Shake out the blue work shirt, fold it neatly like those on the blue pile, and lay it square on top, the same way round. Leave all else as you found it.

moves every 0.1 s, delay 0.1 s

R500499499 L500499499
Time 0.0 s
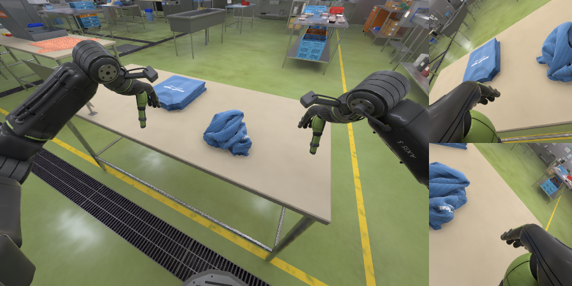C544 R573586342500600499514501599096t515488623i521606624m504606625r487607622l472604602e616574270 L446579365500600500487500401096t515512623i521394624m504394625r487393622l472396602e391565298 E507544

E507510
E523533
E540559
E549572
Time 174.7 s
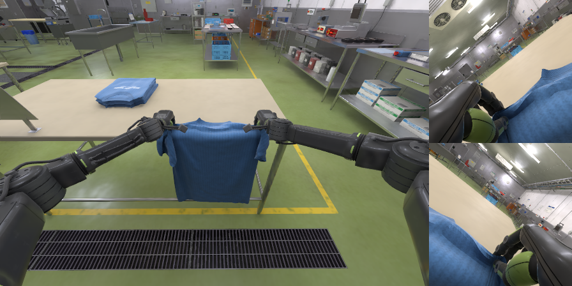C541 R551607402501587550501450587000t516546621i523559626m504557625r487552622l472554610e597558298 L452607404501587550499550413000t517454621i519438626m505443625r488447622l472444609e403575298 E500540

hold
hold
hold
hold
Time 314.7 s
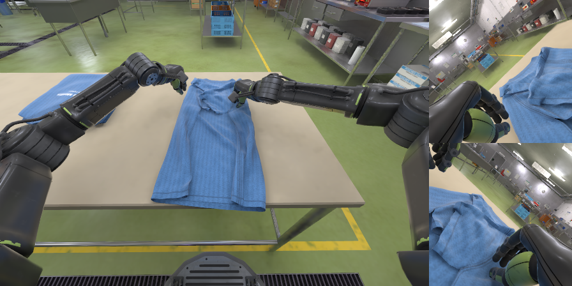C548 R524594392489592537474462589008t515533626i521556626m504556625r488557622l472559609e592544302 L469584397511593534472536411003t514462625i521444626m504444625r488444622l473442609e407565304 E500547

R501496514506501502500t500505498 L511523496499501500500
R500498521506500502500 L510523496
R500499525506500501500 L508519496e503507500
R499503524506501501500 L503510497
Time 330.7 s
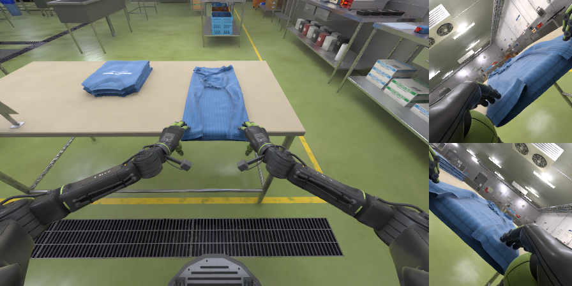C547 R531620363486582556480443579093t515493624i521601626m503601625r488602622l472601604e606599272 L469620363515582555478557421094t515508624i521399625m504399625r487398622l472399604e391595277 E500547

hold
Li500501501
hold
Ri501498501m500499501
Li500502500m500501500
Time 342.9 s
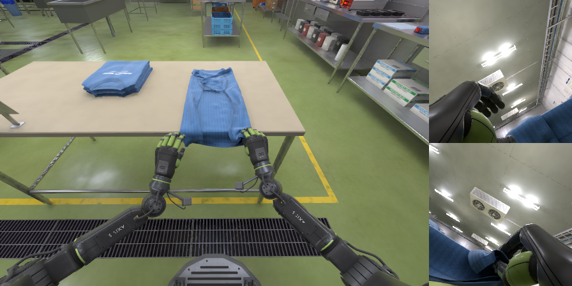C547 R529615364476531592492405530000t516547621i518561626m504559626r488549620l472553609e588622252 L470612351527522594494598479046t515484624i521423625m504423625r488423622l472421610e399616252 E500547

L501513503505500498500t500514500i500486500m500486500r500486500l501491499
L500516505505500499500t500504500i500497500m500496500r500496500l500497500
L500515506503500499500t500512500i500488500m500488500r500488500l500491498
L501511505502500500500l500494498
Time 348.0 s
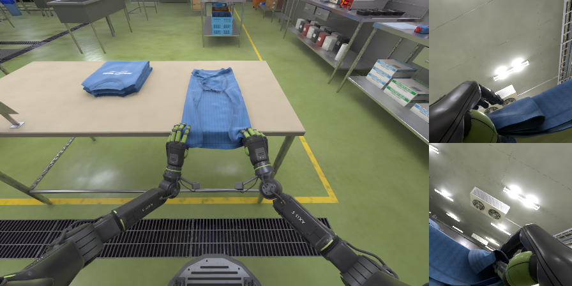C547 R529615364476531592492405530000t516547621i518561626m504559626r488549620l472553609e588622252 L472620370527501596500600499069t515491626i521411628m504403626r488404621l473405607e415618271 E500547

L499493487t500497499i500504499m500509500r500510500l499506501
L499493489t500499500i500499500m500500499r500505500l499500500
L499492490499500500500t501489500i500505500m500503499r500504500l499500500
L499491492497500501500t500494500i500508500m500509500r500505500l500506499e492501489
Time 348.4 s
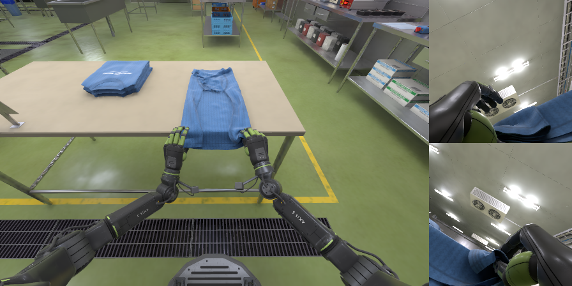C547 R529615364476531592492405530000t516547621i518561626m504559626r488549620l472553609e588622252 L472617365527501596500600499070t515495625i521410626m504409625r488412621l473413610e411618267 E500547

L499491494496500501500t500492499i500509499m500512500r500511500l500508499
L500492496497500501500t500492499i500510499m500512500r500511500l500507499
L500494497498500501500t500495500i500501500m500501500r500504500l499500499
L500496498t501484498i500507500m500503500r500503500l500501500
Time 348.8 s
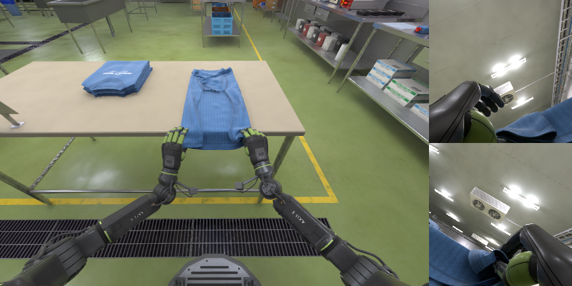C547 R529615364476531592492405530000t516547621i518561626m504559626r488549620l472553609e588622252 L472614362527506596498600494048t515484624i521421625m504422625r488423622l473421609e408618263 E500547

Lt500499500i500502500m500501500r500504500l500504500
Lt501489498i500509499m500507499r500506500l500506500
Lt499505501i500501500m500503500r499500500l500501500
Lr500498500l500498500
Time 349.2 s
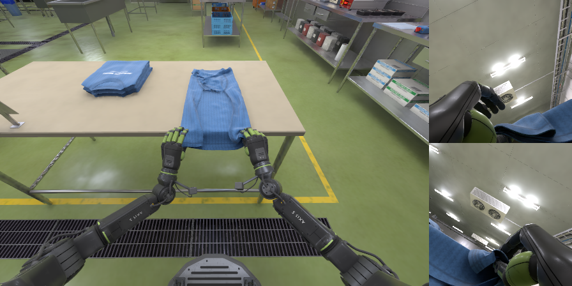C547 R529615364476531592492405530000t516547621i518561626m504559626r488549620l472553609e588622252 L472614362527507596498600493034t516476623i521427625m504425625r488427622l472425609e407618263 E500547

hold
hold
Li500499500
hold
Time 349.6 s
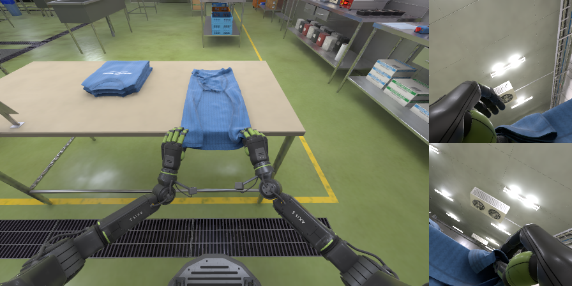C547 R529615364476531592492405530000t516547621i518561626m504559626r488549620l472553609e588622252 L472614362527507596498600494041t515481625i521426625m504425625r488425622l472423609e407618263 E500547

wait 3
L500500499t500498500i500502500m500502500r500502500l500502500
Lt500494499m500501500r500505500l500505500
L499501498t500496500i500504500m500504500r500504500l500504500
Lt501492499i500504500m500502500r500505500l500505500
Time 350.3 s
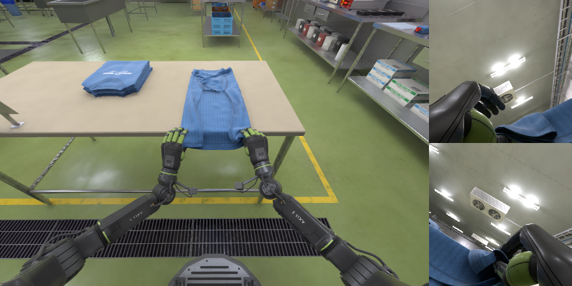C547 R529615364476531592492405530000t516547621i518561626m504559626r488549620l472553609e588622252 L472614362527507596498600494038t515479625i521426625m504426625r488427622l472425609e407618263 E500547

L499501498t500497500i500504500m500504500l500503500
Lt500494499i500503500m500502500r500504500l500504500
L500500499t501485496i500508498m500505499r500504500l500504500
L500500498t500497500i500505500m500505500r500504500l500504500
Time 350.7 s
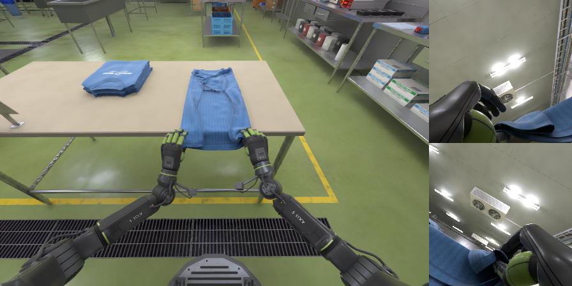C547 R529615364476531592492405530000t516547621i518561626m504559626r488549620l472553609e588622252 L471615362527507596498600494028t515473624i521431625m504430625r488432622l472430609e407618262 E500547

L500501498
Lt499503502i500501501m500504500r500504500l500504500
L499500499t500501501m500502500r500504500l500504500
L499500498t501494499i500504499r500504500l500504500
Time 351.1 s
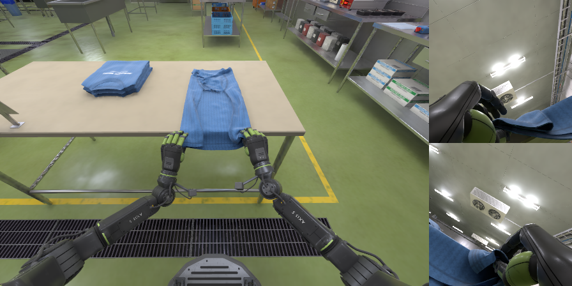C547 R529615364476531592492405530000t516547621i518561626m504559626r488549620l472553609e588622252 L471615361527507596498600494019t515469624i521436625m504435625r488436622l472434609e407618262 E500547

L500501498t500497500i500504500m500504500
L500501498t500497500i500504500r500504500l500504500
Lt499498501i500503501m500504501
L499500499t500497500i500504500m500504500r500505500l501505500
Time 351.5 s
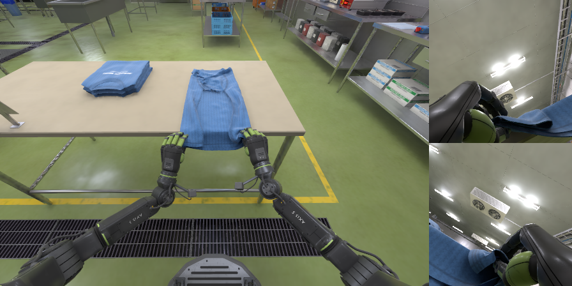C547 R529615364476531592492405530000t516547621i518561626m504559626r488549620l472553609e588622252 L471616361527507596498600494011t515466624i521440625m504439625r488441622l472439609e407618262 E500547

L499500499t500496500i500505500m500505500r500505500l501505500
L499501498t500495500i500506500m500506500r500505500l500505500
Li500505500m500505500r500505500l500505500
L500499499t500495500i500506500m500506500r500505500l500505500
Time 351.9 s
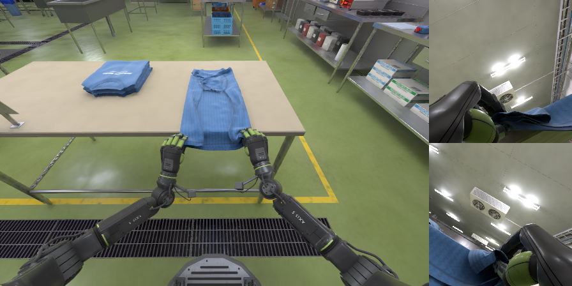C547 R529615364476531592492405530000t516547621i518561626m504559626r488549620l472553609e588622252 L471616360527507596498600494003t515463625i521445626m504444626r488447622l473445609e406618261 E500547

Lt500493499i500507498m500507499r500505500l500505500
Lt500495499i500508498m500507499
Lt500486496i499508497m500505497
R500497500t502515493i502481493m500492496r500501500l500502500 Lt502474490i498514494m501508495
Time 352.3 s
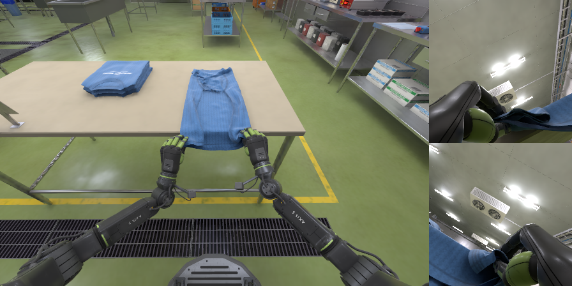C547 R529615364476531592492405530000t516547621i518561626m504559626r488549620l472553609e588622252 L471616360527507596498600493001t516463626i522447626m504448627r488452622l472451609e406618261 E500547

R500494500t500499500i502492497m500498498r499508501l500506500 Lt503462482i497520491m501511493
R499492500t499486503i503501499m500504499r499511501l500509500 Lt504463481i497522490
R499492499t498486503i502500499m501503499l499508500
R500493498t498479503i502510500m501510500r500512501l500508500
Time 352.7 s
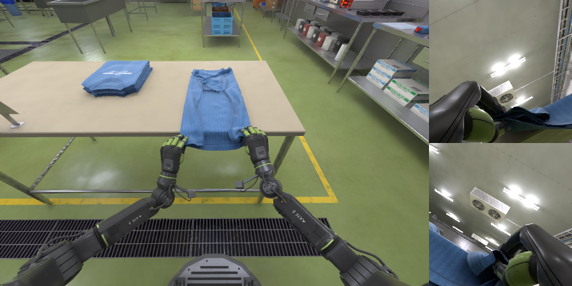C547 R529613364476531592492405530002t516543622i520559625m504559625r488556621l472558609e587623252 L471616360527507596498600494000t516462626i522447626m504447627r488453622l472451609e406618261 E500547

R500494496501500501500t499491501i500505500m500504500r500506501l500506500 Lt503463482
R501495491502500501500t500490500i500509500m500509500r500510500l500510500
R502496485503500501500t501498500i500503500m500503500r500505500l500506500
R503497481503500501500t500493500i500508500m500508500r500509500l501510500
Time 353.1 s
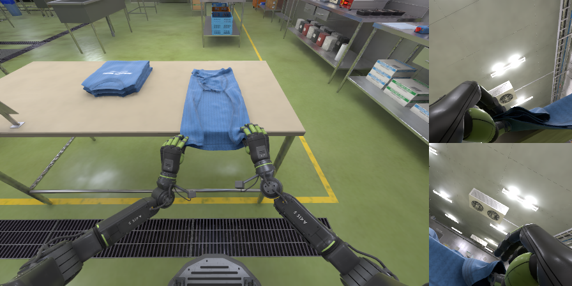C547 R529611362476530593493404529026t514526625i521567625m504567625r487566622l472568609e588623250 L471616360527507596498600494000t516462625i523447627m504447627r488453622l472451609e406618261 E500547

R503498480503500500500t500497500i500504500m500503500r500504500l501505500
R502499483504500501500t500491500i500509500m500509500r500509500l500510500
R501501486504500501500t500496500i500503500m500503500r500503500l500503500
R500506489505500501500t500488500i500511500m500511500r500511500l500510500
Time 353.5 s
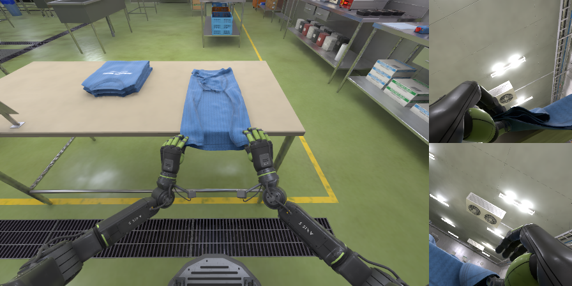C547 R530610354476525594494403524040t515519625i521575625m504574625r487575622l473578609e592622245 L471616360527507596498600494000t516462626i523447627m504447627r488453622l472451609e406618261 E500547

R500510491506500501500t500497500i500503500m500503500r500503500l500502500
R501513494506500502500t500487500i500513500m500513500r500513500l500512498
R500514496506500502500t500497500i500503500m500503500r500503500l500503500
R500513498505500501500t500486500i500514500m500514500r500514500l501509497
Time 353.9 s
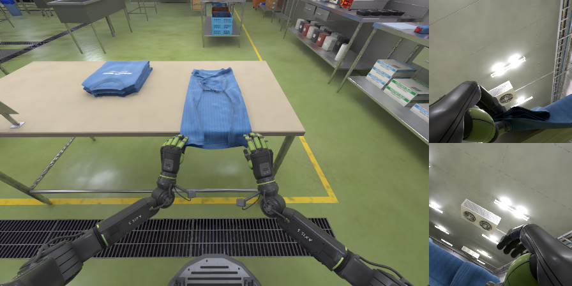C547 R530614350476516596496401516058t515510625i521583626m504583625r487584622l472586609e593621245 L471616360527507596498600494000t516462626i523447627m504447627r488453622l472451609e406618261 E500547

R500513501505500501500t500495500i500505500m500505500r500505500l500503499
R500512504505500502500t501485499i500514499m500515500r500515499l500511495
R500511505504500502500t501494500i500506500m500506500r500506499l499507497
R500509504504500501500t500489498i500510498m500511500r500508500l499510495
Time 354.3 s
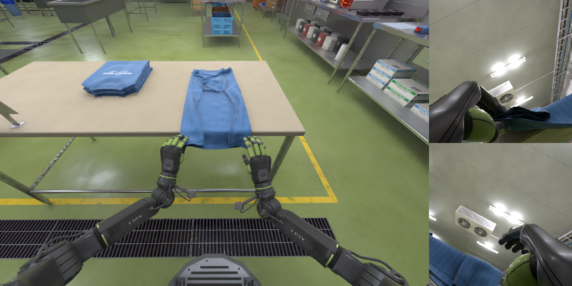C547 R531620351476508597498400508082t515498625i521595626m504595625r487596622l473594607e591621248 L471616360527507596498600494000t516462626i523447627m504447627r488453622l472451609e406618261 E500547

R500506504503500500500r500506500
hold
Ri500502500
hold
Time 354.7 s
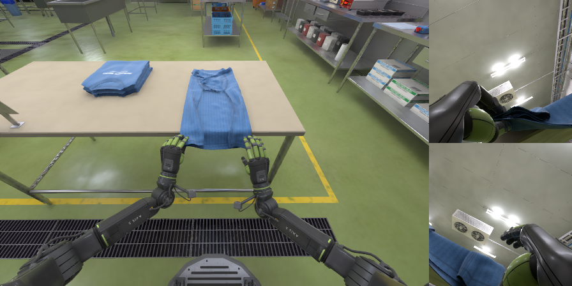C547 R531623352475504597499400503096t515488623i521605624m504606625r487606622l472604603e589622251 L471616360527507596498600493000t516462626i523447627m504447627r488453622l472451609e406618261 E500547

hold
hold
hold
hold
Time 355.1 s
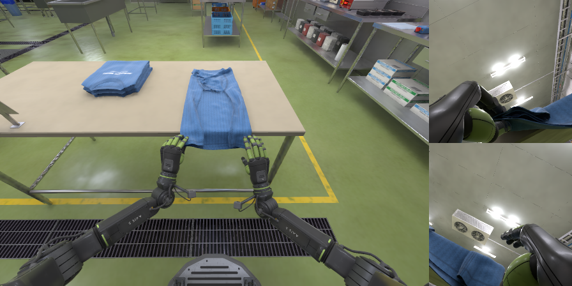C547 R531623352476504597499400504096t515487623i521606624m504606625r487606622l472604602e589622251 L471616360527507596498600494000t516462626i523447627m504447627r488453622l472451609e406618261 E500547

hold
R500501502501500500500
R501503505
R501505509501500501500
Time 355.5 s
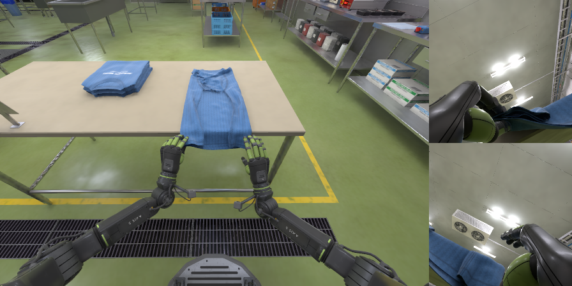C547 R531623353476503597499400503096t515487623i521606624m504606625r487606622l472604602e589622252 L471616360527507596498600494000t516462626i523447627m504447627r488453622l472451609e406618261 E500547

R500505511502500501500
R500504512
R499503512501500500500
R499501512
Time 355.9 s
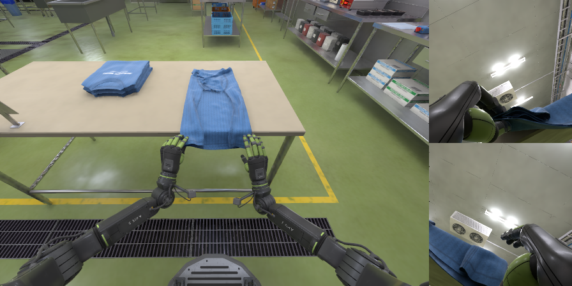C547 R531625357476501597500400501096t515487623i521606624m504606625r487606622l472604602e586622256 L471616360527507596498600494000t516462626i523447627m504447627r488453622l472451609e406618261 E500547

R500500512
R500499512
R499499513
R499500513
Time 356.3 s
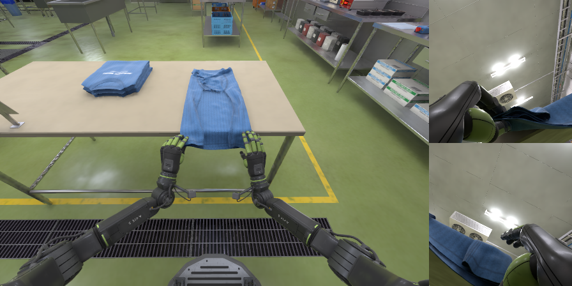C547 R531626363476500597500400500096t515487623i521606624m504606625r487606622l472604602e583622261 L471616360527507596498600494000t516462626i523447627m504447627r488453622l472451609e406618261 E500547

R500500513
R499499514
R499498514t501502500i500499500
R499497512t500501500
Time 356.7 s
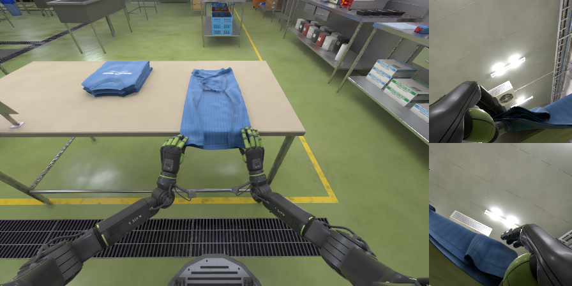C547 R531626369476500597500400500096t515487623i521606624m504606625r487606622l472604602e580620266 L471616360527507596498600493000t516462626i523447627m504447627r488453622l472451609e406618261 E500547

R500496508t500504501i500496501m500495500r500495500l501497502
R500492503
R501487500t500506501i500494501m500495500r500495500l500497502e503500497
R501487495t500504501i500496501m500501500r500495500l500497502e505502493
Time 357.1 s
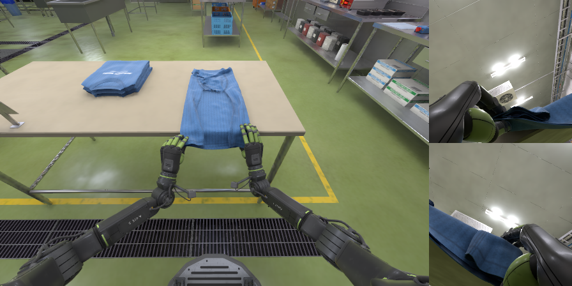C547 R530624373476500597500400500096t515491624i521602625m504602625r487602622l472602604e579619269 L471616360527507596498600493000t516462626i523447627m504447627r488453622l472451609e406618261 E500547

R501491491t500508502i500496501m500499500r500494500l500495502
R501494487t500505500i500496500m500495500r500496500l500497502
R502494486t500507500i500491500m500489500r500495500l500494503
R502493486t500499500i500501500m500499500r500498500l500499501
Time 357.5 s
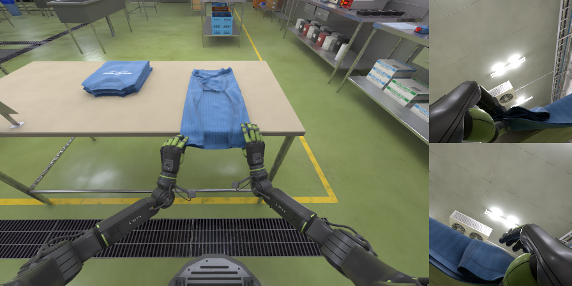C547 R531620370476501597500400501085t515498625i521597626m504600625r487596622l472597606e582620265 L471616360527507596498600494000t516462626i523447627m504447627r488453622l472451609e406618261 E500547

R502492487t500510500i500496500m500498500r500496500l500496502
R502492488t500508500i500492500m500494500r500495500l500496501
R502491490t500507499i500492499m500488500r500489500l500491502
R502491492497500499500t500506499i500492499m500488500r500488500l500492501
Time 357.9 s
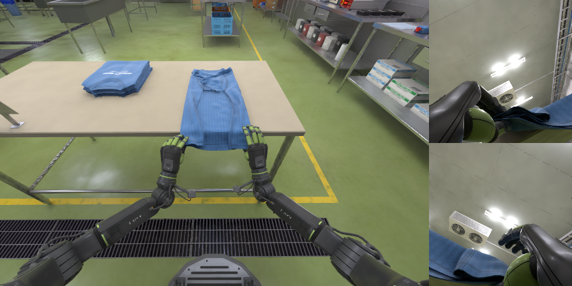C547 R531618365476501597500400500070t515507625i521590626m504594625r487592622l472592608e586621260 L471616360527507596498600494000t516462626i523447627m504447627r488453622l472451609e406618261 E500547

R501491493496500499500t500508500i500490500m500488500r500488500l500492501
R501492494496500499500t500509500i500490500m500493500r500495500l500495500
R500493497t500507500i500496500m500498500r500496500l500494500
R500496498499499500500t500501500i500497500m500496500
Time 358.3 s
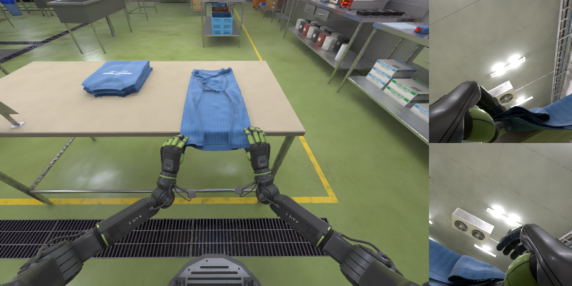C547 R532614362476506597498400506048t515515625i521578626m504579626r487578622l472582609e589620256 L471616360527507596498600494000t516462626i523447627m504447627r488453622l472451609e406618261 E500547

Rt500503499i500496499m500497499r500493500l500493500
R500499499500500500500t501514497i500490498m500494498r500493500l500493500
R500499500t500505500i500497500m500499500r500495500
Rt500497501i500503501r500504500l500503500
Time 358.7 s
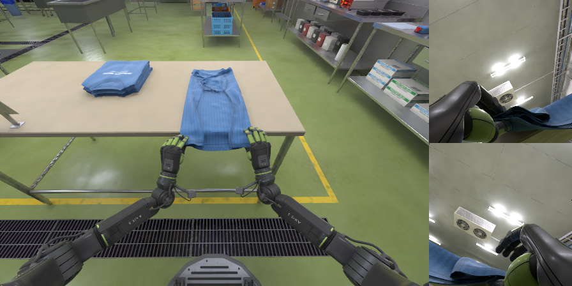C547 R532614361475507597498400507037t515521624i521572625m504575625r487572622l472574609e590620256 L471616360527507596498600494000t516462626i523447627m504447627r488453622l472451609e406618261 E500547

Rr500505500
hold
hold
hold
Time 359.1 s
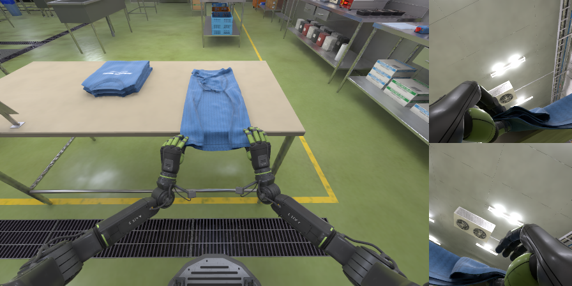C547 R532614362475507597498400507041t515518625i521575626m504575625r487576622l472577609e590620256 L471616360527507596498600494000t516462626i523447627m504447627r488453622l472451609e406618261 E500547

hold
R501500499t500504500i500499500r500494500l500495500
Rt500505500i500496500m500495500r500495500l500496500
R500500498t500508499m500498500r500495500l501495500
R500500498t500504500i500495500m500496500r500497500
R501501498t500505499m500499500r500496500l500495500
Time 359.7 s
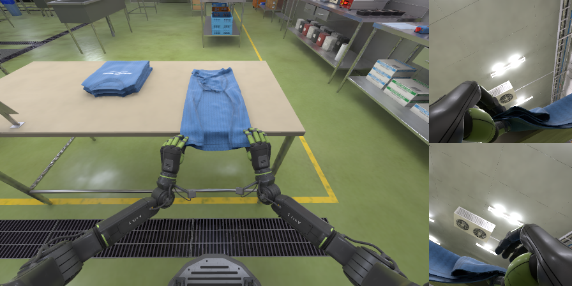C547 R532614361475507597498400507032t515524624i521571626m504572625r487570622l472572609e590620256 L471616360527507596498600494000t516462626i523447627m504447627r488453622l472451609e406618261 E500547

Rt501511497i500494498m500496499r500496500l500496500
R500500498t500502500i500497500m500495500r500498500l500498500
R500500498t500501500i500498500m500499500r500497500l500497500
R500501498t500508498i500494499m500498499
